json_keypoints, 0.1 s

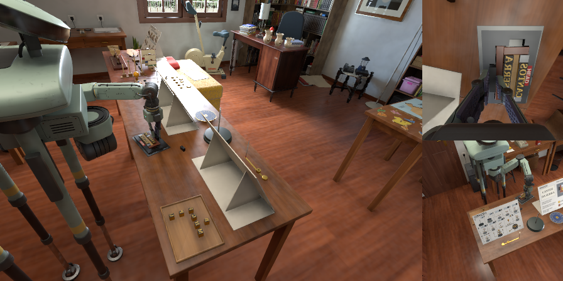R 483 260 49, 0 2 -100, -97 -24 0, 13. Base. Camera 307 -720 746, 37 71 -60, 90 -42 6
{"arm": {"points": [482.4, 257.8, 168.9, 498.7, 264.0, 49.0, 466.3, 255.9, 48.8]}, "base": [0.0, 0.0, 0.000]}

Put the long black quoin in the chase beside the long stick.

{"arm": {"points": [481.9, 259.2, 164.9, 495.5, 263.9, 44.9, 467.7, 256.9, 44.9]}, "base": [-0.3, -0.1, 0.000]}
